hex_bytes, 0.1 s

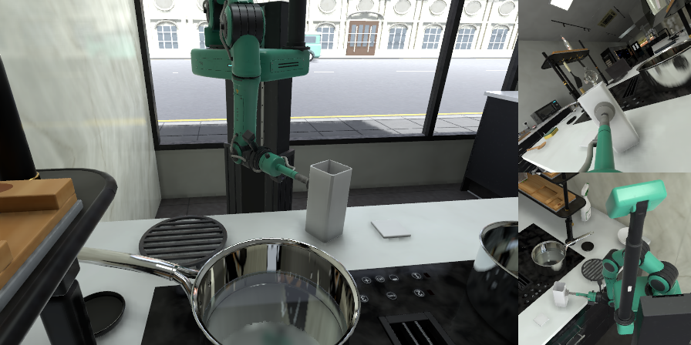R 126 295 607, 61 0 -79, -70 48 -53, 0. Camera 400, 0 40 92, 100 -1 0

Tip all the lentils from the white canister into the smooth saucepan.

80C7FB814800800800FFF
